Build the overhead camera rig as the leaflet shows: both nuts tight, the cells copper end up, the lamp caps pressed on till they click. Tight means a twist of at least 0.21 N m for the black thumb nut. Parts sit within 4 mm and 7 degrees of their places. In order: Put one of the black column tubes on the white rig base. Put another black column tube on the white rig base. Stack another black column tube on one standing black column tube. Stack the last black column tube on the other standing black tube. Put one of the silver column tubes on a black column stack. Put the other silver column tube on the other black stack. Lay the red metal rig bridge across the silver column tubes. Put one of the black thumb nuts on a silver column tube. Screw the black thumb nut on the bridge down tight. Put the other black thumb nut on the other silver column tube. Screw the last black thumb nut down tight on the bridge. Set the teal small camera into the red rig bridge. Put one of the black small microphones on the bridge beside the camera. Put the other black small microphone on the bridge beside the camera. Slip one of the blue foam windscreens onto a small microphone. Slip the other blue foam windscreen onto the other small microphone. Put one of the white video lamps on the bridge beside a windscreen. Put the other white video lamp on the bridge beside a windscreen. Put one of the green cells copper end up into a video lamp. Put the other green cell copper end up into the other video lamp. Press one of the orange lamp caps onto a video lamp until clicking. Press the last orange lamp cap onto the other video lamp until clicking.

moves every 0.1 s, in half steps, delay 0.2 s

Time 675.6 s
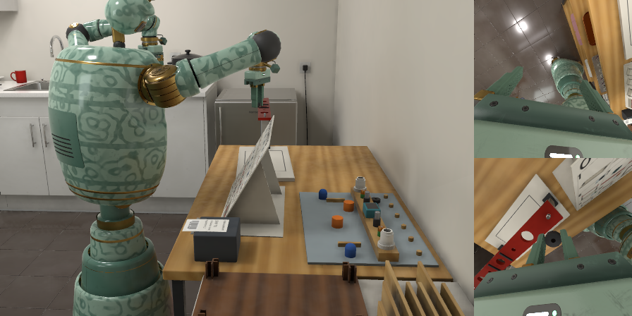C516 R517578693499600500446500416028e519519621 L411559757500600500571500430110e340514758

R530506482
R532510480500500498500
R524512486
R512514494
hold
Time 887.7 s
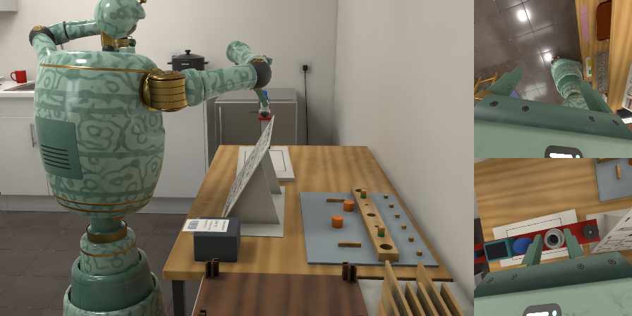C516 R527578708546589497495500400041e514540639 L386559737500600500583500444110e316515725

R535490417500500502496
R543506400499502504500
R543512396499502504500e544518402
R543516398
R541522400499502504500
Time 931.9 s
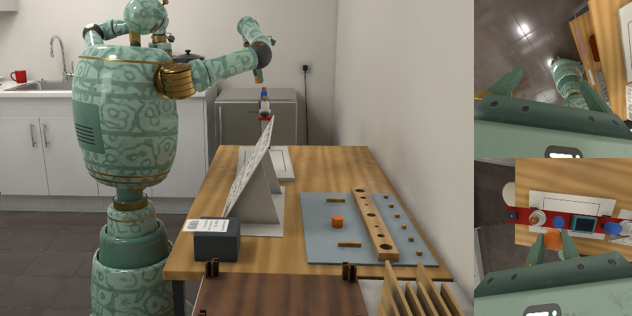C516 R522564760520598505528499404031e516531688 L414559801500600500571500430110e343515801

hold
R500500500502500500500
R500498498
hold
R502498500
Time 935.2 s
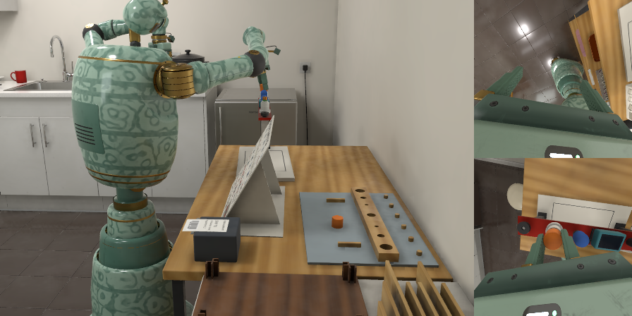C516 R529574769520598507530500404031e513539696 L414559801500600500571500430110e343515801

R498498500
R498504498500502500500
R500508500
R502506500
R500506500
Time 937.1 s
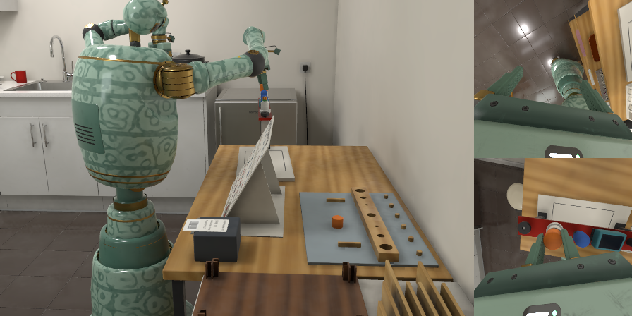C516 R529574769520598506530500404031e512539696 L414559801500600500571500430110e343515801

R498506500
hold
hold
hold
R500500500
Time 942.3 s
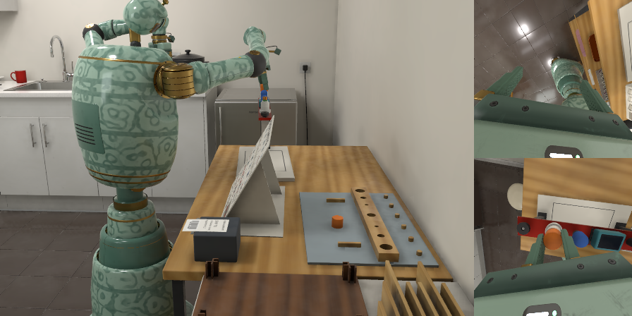C516 R529574769520598507529501404031e513539695 L414559801500600500571500430110e343515801

hold
hold
R498504500
hold
R498504502
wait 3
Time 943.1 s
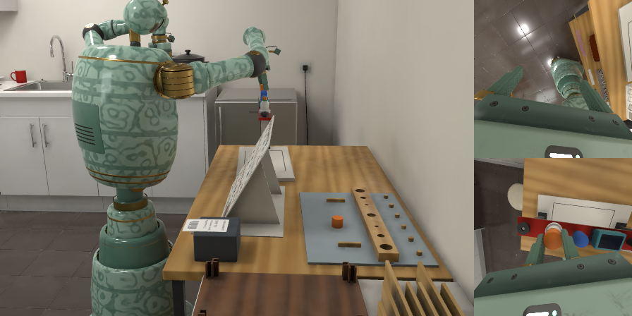C516 R529574769520598507529501404031e513539695 L414559801500600500571500430110e343515801

hold
hold
hold
R498504502
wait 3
R498504500
hold
hold
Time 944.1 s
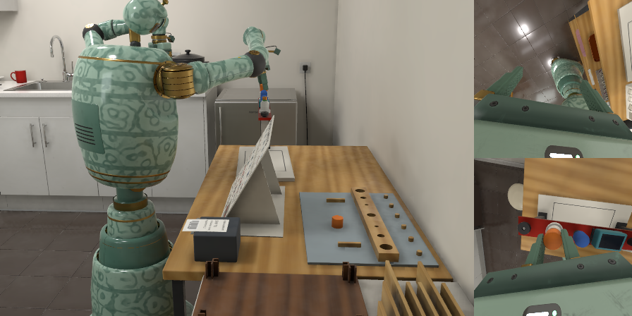C516 R529574769520598507529501404031e513539696 L414559801500600500571500430110e343515801

hold
hold
R498500500
R500504500500498498500
R500508498
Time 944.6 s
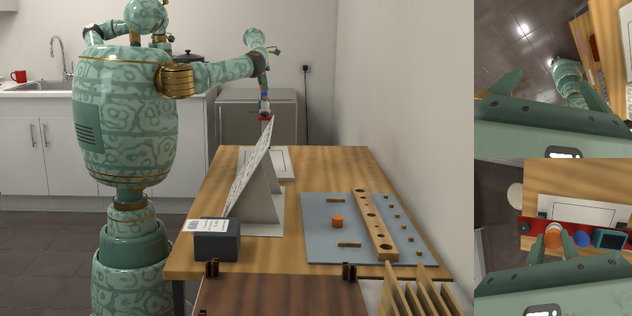C516 R528575769519598507529501404031e513539696 L414559801500600500571500430110e343515801

R500510498
hold
R500508500
hold
hold
R500504500
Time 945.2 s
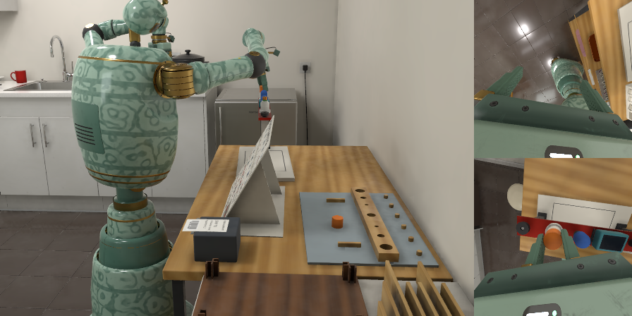C516 R528576769521598507530500405031e513540696 L414559801500600500571500430110e343515801

R500502500498500500515
R500500500498500500510
hold
hold
R500496498
R500480498
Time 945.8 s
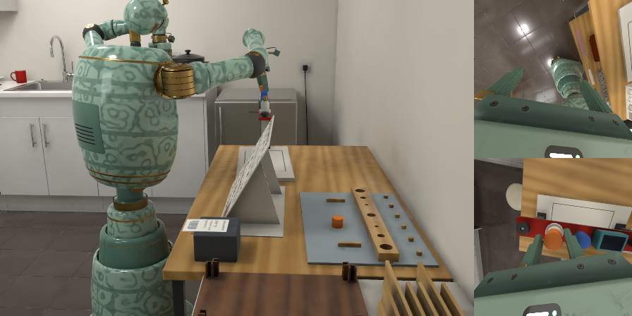C516 R528576769521598506530499405041e513540696 L414559801500600500571500430110e343515801

R500462498
R504448486
R512446468500502500503
R528462436500506500500
R538486408500508502503
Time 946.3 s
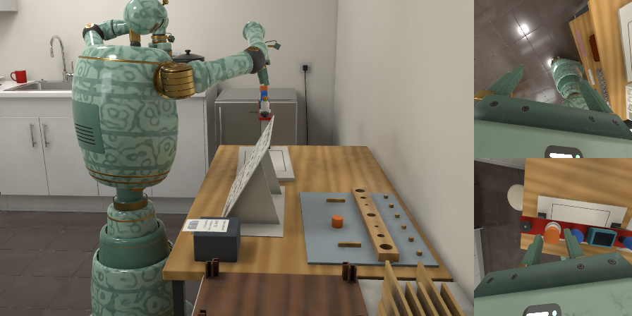C516 R529568767521598506530500404041e512536696 L414559801500600500571500430110e343515801

R540504394500508502500
R536512390498508500500
R528522392498508500500
R524528392498508502500
R522530390498508502500
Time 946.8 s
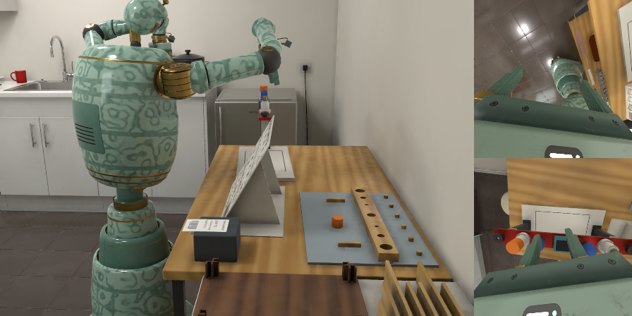C516 R539566740522597505522501403045e526535668 L414559801500600500571500430110e343515801

R522532390498508502500
R522534390498508502500
R522536392498508502500
R522540394498508502500
R524544398498508502500
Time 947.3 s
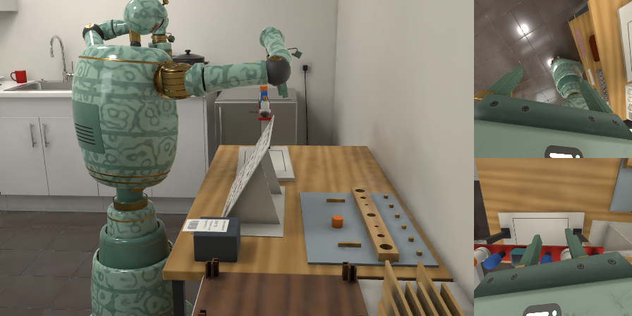C516 R545575711521598504515500401045e529541640 L414559801500600500571500430110e343515801

R526548402500508502500
R528552404500508500500
R528556406498508500500
R528558408500508502500
R530562410500508502500
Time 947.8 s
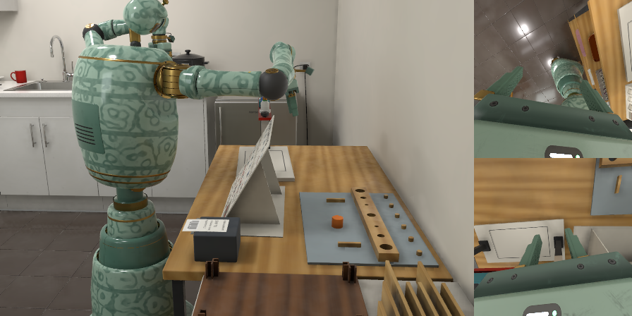C516 R551586687521598502509500400045e525547619 L414559801500600500571500430110e343515801

R532564412500508500500
R534564414500508498500
R534566414500508500500
R532566414500508500500
R532566414500508500500
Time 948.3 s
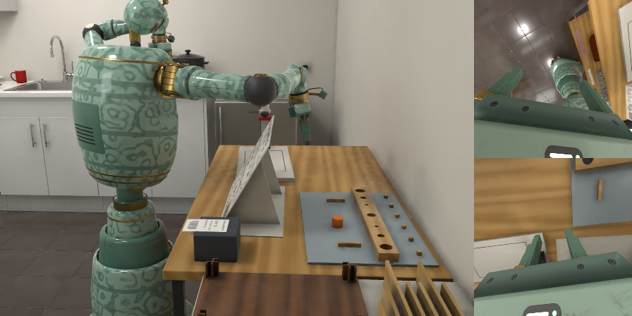C516 R561605661520598500501500400045e513548599 L414559801500600500571500430110e343515801

R532566414500508500500
R532564416500508498500
R532562418500508498500
R530558422500508500500
R522546440500506500500
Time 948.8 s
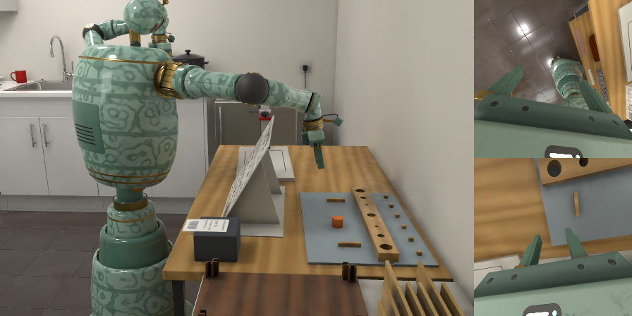C516 R569623638520598498494499400045e507546593 L414559801500600500571500430110e343515801

R514530460500504498500
R508514482
R502504494500502500500
hold
hold
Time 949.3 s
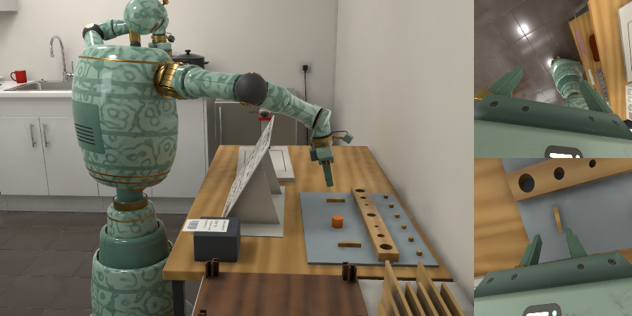C516 R573630628520598497491499400045e507546592 L414559801500600500571500430110e343515801

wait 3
R498500502
hold
hold
R500498500
hold
B499499500
B494495500
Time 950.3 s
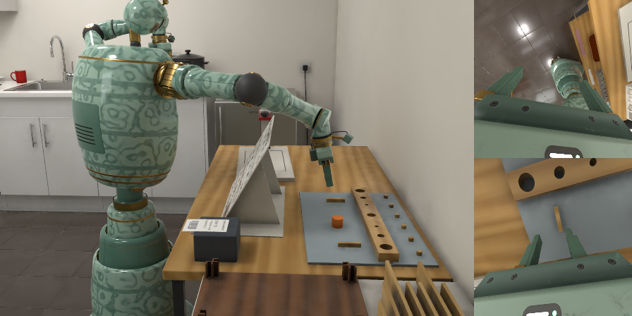C516 R573630628520598497490499400045e507547593 L414559801500600500571500430110e343515801

B488490500
B482484500
B476480500
B472476501
B468472501
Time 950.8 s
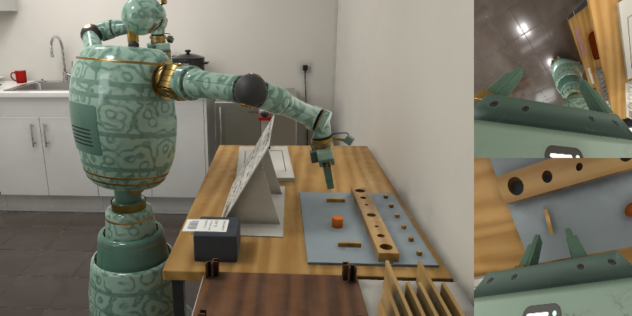C516 R572630621520598497490499400045e507547586 L414559793500600500571500430110e343515795

B466470500
B465470500
B464470501
B466471501
B469473500
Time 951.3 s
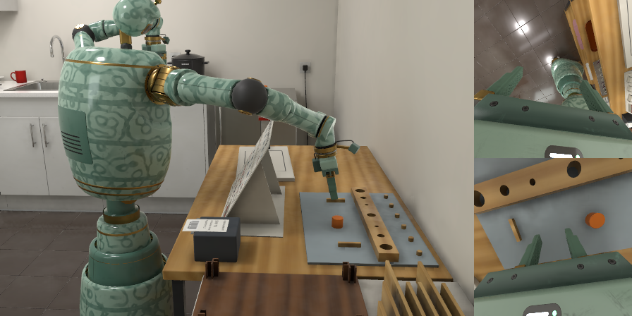C516 R570630598520598497491499400045e505547564 L412559769500600500571500430110e341515773

B472476500
B477480500
B483485500
B489491500
B495496500
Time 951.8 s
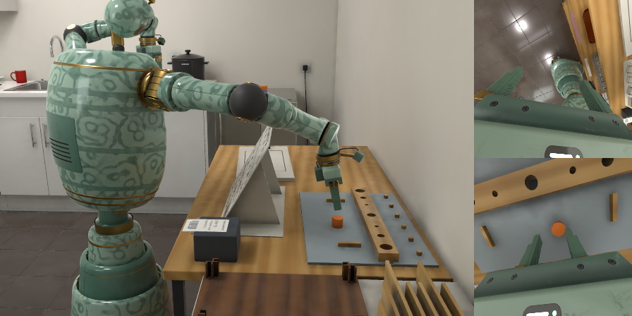C516 R569630577520598498491500400045e504547542 L410558749500600500571500430110e339515750

hold
hold
hold
hold
hold
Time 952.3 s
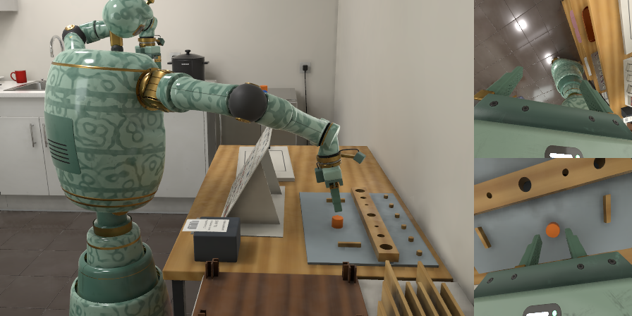C516 R569630576520598497491499400045e503547540 L410559748500600500571500430110e339515748

hold
R502516500
R506534500498500498500
R506548500
R504552502
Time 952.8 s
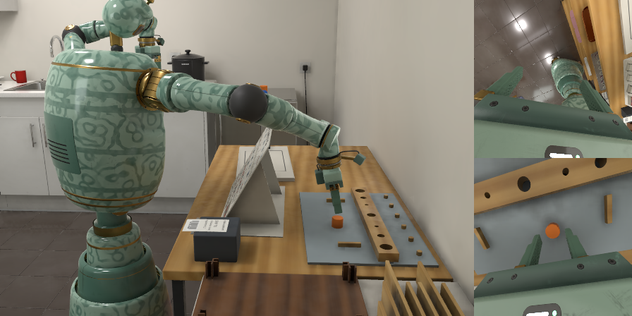C516 R569633576520598497491499400045e504547540 L410559748500600500571500430110e339515748

R502542500500500498500
R500526500
R498512498
hold
R500500500
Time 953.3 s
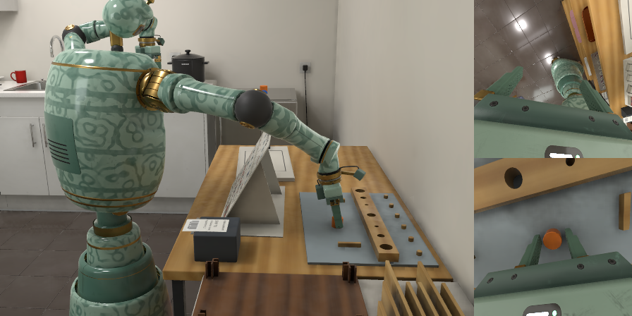C516 R570643576521598497491499400045e507551544 L410559748500600500571500430110e339515748

R500500500500500500460
R500498500500500500460
R500498500500500500468
hold
hold
hold
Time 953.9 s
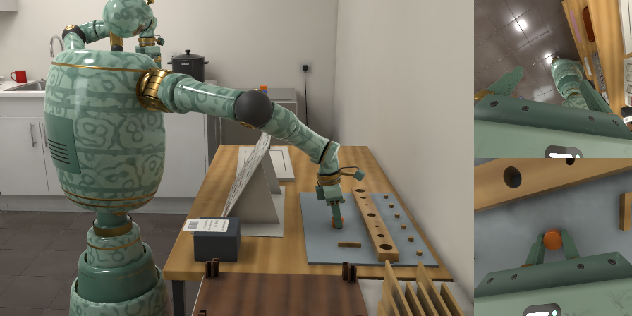C516 R570643576521598497491499400031e507551544 L410559748500600500571500430110e339515748

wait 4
R500482498
R498462500
R494442510
R488430524
R478428548500498500500
R470430570
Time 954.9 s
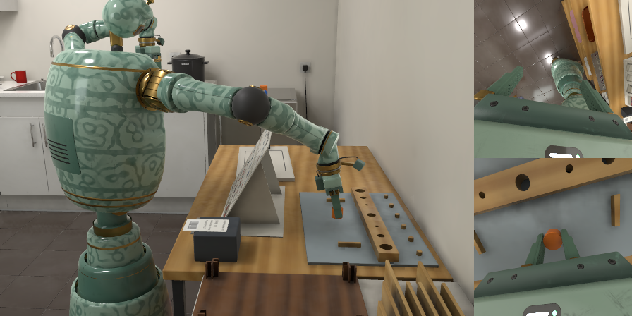C516 R569634577522598497491499400031e505549542 L410559748500600500571500430110e339515748

R468432580
R466434582
R466434582500498502500
R466434580
R466432582
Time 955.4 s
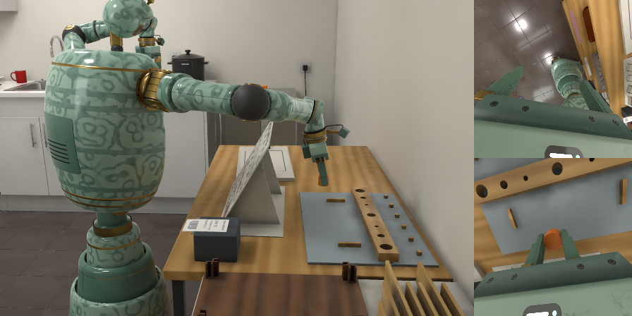C516 R562616597523597497492499400031e505547542 L410559748500600500571500430110e339515748

R466432582
R466432582500498502500
R466432582e538502558
R466432582e538498564
R468432582
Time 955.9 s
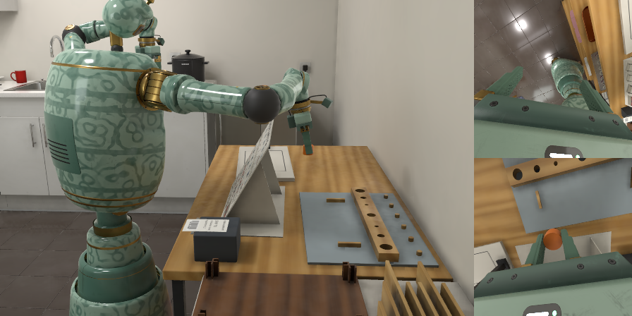C516 R553598618522598498493500400031e513550551 L410559748500600500571500430110e339515748

R468434582498498502500
R466432580
R466432580
R466434580
R466438580
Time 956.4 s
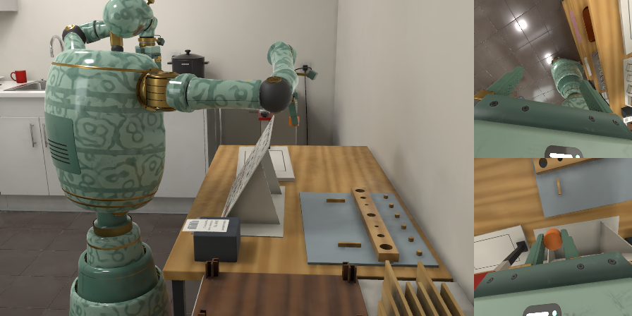C516 R544580640521598498493499400031e522547571 L410559748500600500571500430110e339515748

R466444580
R466452582502498500500e498444574
R464460582e494450578
R462466584
R462478586
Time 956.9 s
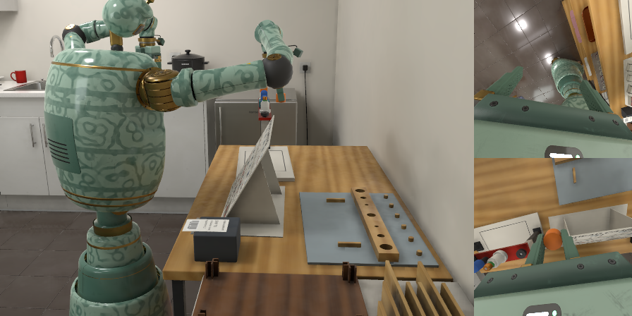C516 R534564665521598498494499400031e524531597 L410558748500600500571500430110e339515748

R462482588
R460492586
R460500588502498498500
R460508590
R462516588
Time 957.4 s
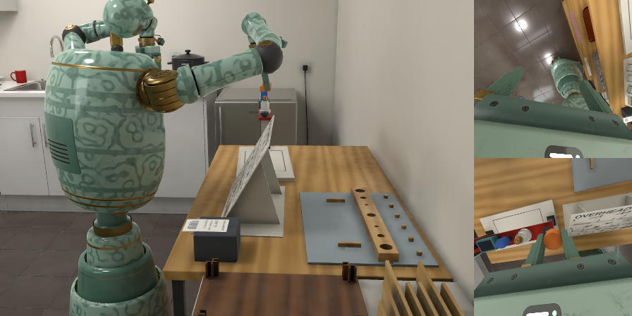C516 R525561686520598498494499400031e520526615 L410559748500600500571500430110e339515748

R464522582
R470520562
R480514542
R490508520
hold
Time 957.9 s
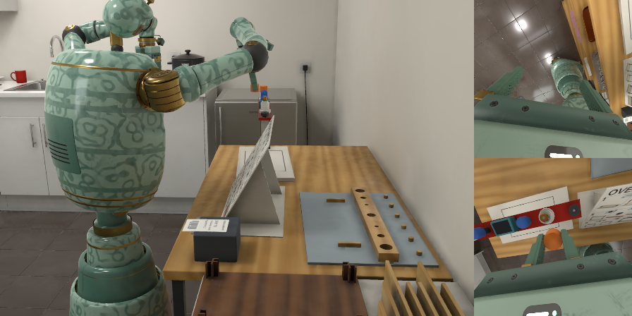C516 R516565706521598498495499400031e511528636 L410559748500600500571500430110e339515748

hold
hold
hold
R516500500
R532502500
R544504498
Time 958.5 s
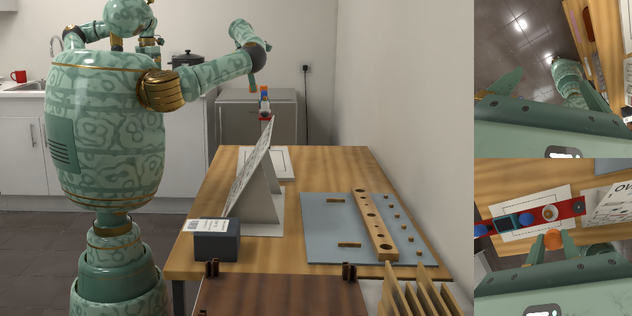C516 R515566708521598499495500400031e510529639 L410559748500600500571500430110e339515748

R548506498
R536512500
R518514500
R506510500
hold
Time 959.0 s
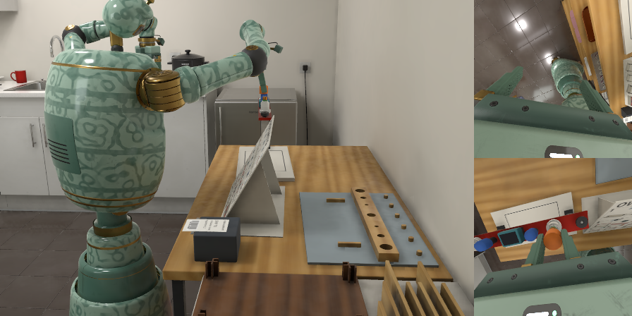C516 R525568708520598499495500400031e510532639 L410559748500600500571500430110e339515748

hold
R498500498
R498504498
R500508498
R500510498500498500500
R498510498
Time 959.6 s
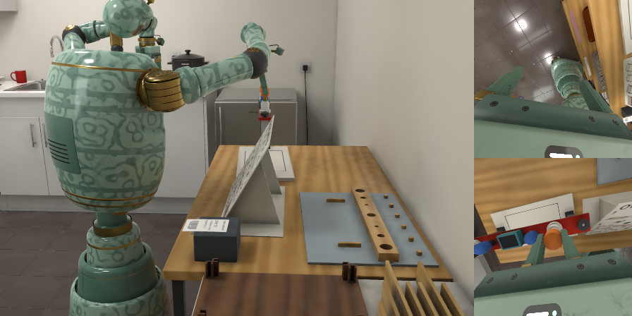C516 R526569708521598499495500400031e511533639 L410559748500600500571500430110e339515748

R498510498
R498510498
R500510500
R500510500
R498510500
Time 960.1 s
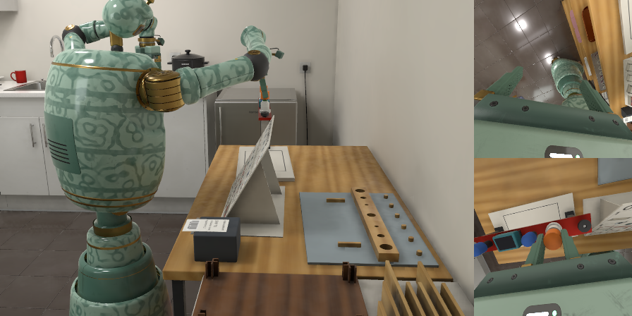C516 R526573708521598499496500400031e512535638 L410559748500600500571500430110e339515748

R498510498
hold
R500502500
hold
hold
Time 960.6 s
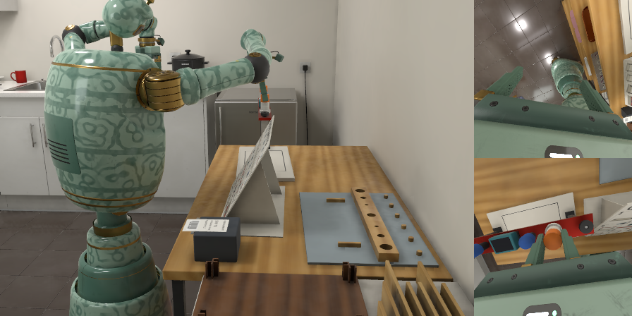C516 R526575708521598499496500400031e512537638 L410559748500600500571500430110e339515748

hold
R500502498
R500506498
R500508498500502500500
R500510500
R500510500
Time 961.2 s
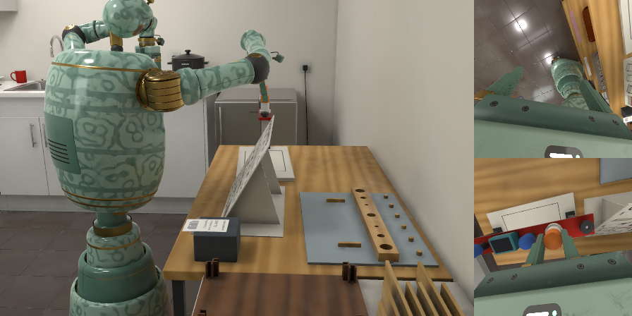C516 R526576708521598499495500400031e512537638 L410559748500600500571500430110e339515748

hold
hold
R500504500
R500500498500500502514
R500498498500500500510
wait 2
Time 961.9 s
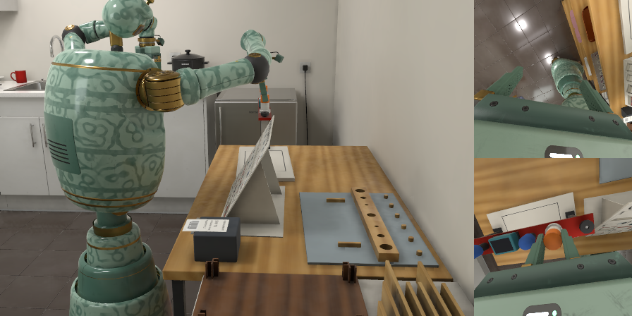C516 R526576708521598499495500400036e512537638 L410559748500600500571500430110e339515748

R500496500
R500484500
R498468498
R494450494
R488438486500500500522
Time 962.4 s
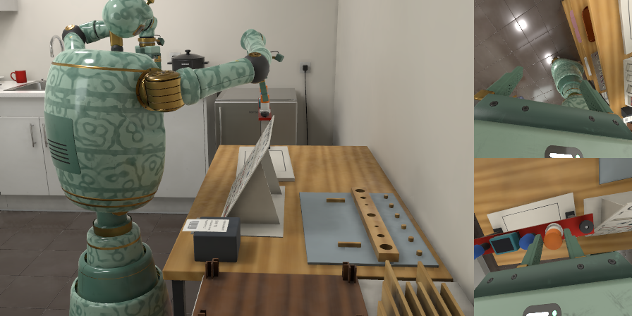C516 R526573708521598499495500400041e512535638 L410559748500600500571500430110e339515748

R474448466
R460462444500500500540
R452472430
R446478426498500502519e522474436
R446480426
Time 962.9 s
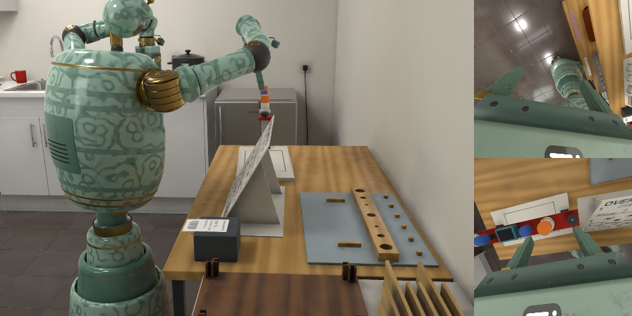C516 R520561700522598500495501400083e515525628 L410559748500600500571500430110e339515748

R450482432498502502508
R460486448
R472490464498500502500
R486494480
hold
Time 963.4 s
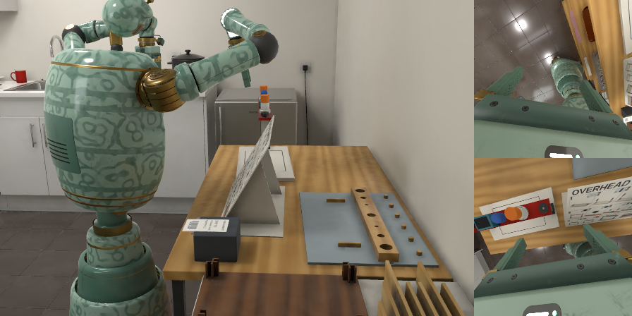C516 R507556683522598500495501400110e517518616 L410559748500600500571500430110e339515748

hold
hold
hold
hold
hold
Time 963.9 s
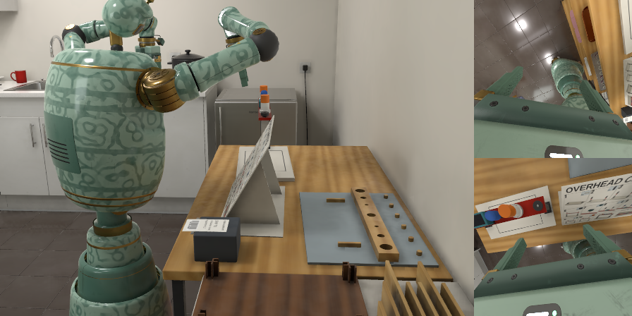C516 R506555682521598499495500400110e517518616 L410559748500600500571500430110e339515748

hold
hold
hold
hold
hold
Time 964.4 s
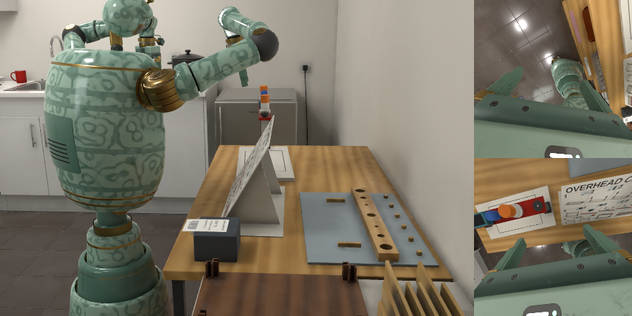C516 R506555682521598499495500400110e517518616 L410559748500600500571500430110e339515748

done
